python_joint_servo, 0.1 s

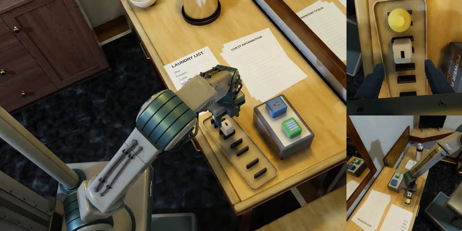R joints -18 41 34 103 -31 46 -53, 433 354 124, 0 0 -100, 86 52 0, 59. Torso joints 511. Camera 431 -236 1152, -15 51 -85, 99 1 -17
arm.servo_j([-0.318, 0.719, 0.602, 1.789, -0.543, 0.808, -0.922])
arm.gripper.move(0.059)
torso.move(0.511)

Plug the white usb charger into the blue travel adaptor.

arm.servo_j([-0.344, 0.755, 0.573, 1.806, -0.572, 0.756, -0.891])
